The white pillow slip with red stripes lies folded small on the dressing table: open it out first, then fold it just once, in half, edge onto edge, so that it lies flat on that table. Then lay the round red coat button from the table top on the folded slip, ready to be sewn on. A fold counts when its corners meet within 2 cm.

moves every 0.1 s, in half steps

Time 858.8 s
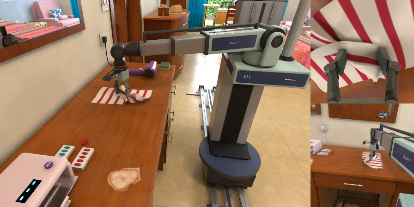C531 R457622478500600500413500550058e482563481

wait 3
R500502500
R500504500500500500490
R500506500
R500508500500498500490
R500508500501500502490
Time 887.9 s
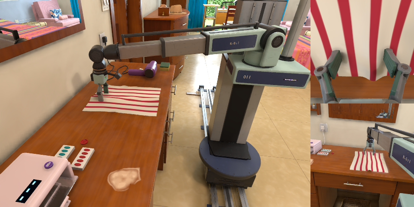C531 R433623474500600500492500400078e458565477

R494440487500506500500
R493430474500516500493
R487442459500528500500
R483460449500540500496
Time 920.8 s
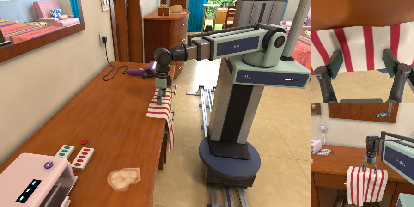C531 R510624465500600500525501597077e534565472

hold
hold
hold
hold
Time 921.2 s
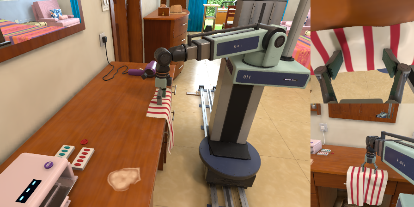C531 R510624465500600500525501597077e534565472

hold
hold
hold
hold
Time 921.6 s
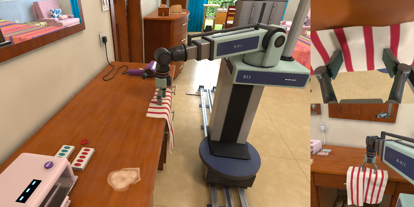C531 R510624465500600500525501597077e534565472

hold
hold
hold
hold
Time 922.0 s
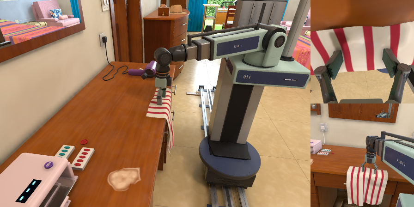C531 R510624465500600500525501597077e534565472

hold
hold
hold
R502504499
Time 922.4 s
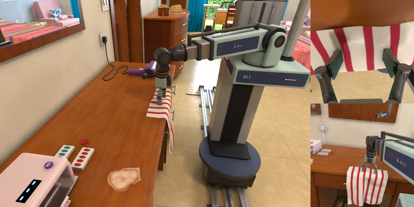C531 R510624465500600500525501597077e534565472

R491504501
R472506503
R448506506
R425506508
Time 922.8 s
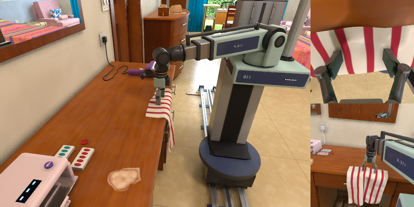C531 R507624466500600500525500597077e531565472

R410506510
R404506511
R402506512
R402506512
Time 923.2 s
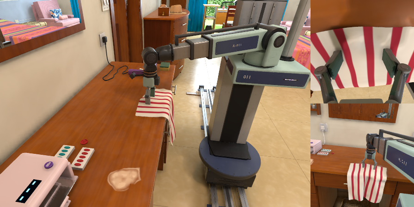C531 R493624467500600500525500597077e517565473

R400506512
R400506512
R400506512
R402506512
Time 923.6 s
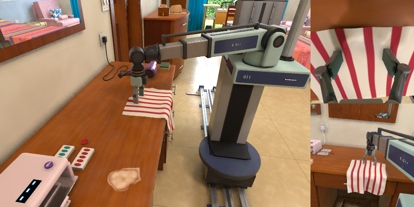C531 R478624469500600500525500597077e502565474

R402506512
R402506512
R400506512
R400506512
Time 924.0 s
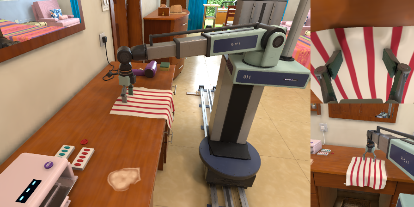C531 R464624471500600500525500597077e488565475

R400506512
R402506512
R402506512
R402506512
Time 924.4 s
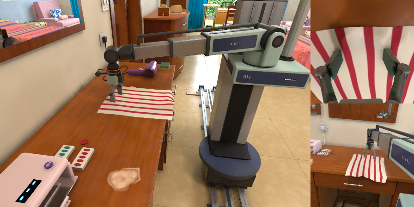C531 R450624472500600500525500597077e473565476

R402506512
R402506512
R413506511
R428506509
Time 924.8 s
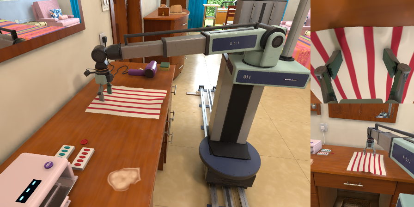C531 R434624474500600500525500597077e458566477

R449506505
hold
hold
hold
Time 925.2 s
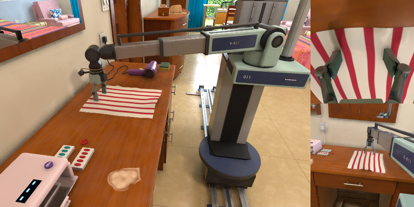C531 R428624475500600500525500597077e453566478

hold
hold
R498486501
R497466502500498500500
R497444507500492500500
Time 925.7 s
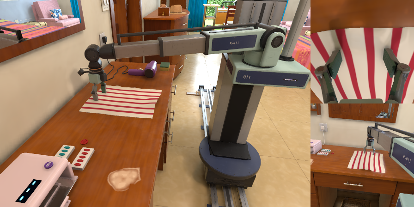C531 R428623475500600500525500597077e452564478

R499432510500484500500
R499446510500472500500
R501464509500462500497
R500482507500456500500
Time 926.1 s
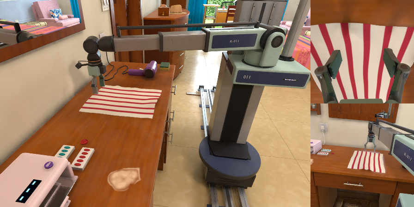C531 R428614476500600500513500599077e452556479

R499488505500452500496
R499490505500452500500
R499490505500450500500
R500490507500450500500
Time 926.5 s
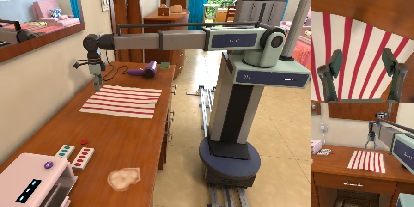C531 R427612477500600500486500599073e452555480

R500490507500450500497
R500490507500452500500
R500492507500452500500
R500492507500452500500
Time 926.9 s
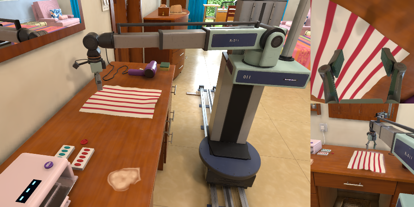C531 R427610478500600500460500592070e452553481

R500492507500450500500
R500492507500450500500
R500492507500452500496
R499492510500452500500
